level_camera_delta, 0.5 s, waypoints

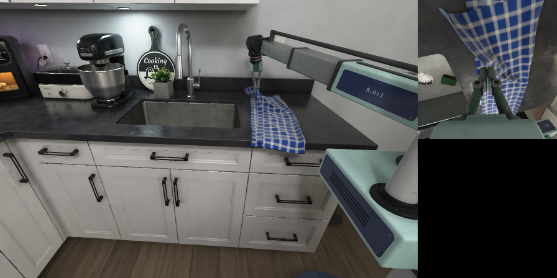R 282 290 1139, 17 99 -3, 97 -17 -18, 2. Base. Camera 1314, 0 50 87, 100 -1 0

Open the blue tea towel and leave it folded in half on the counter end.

R465558521491500450499 B500500500
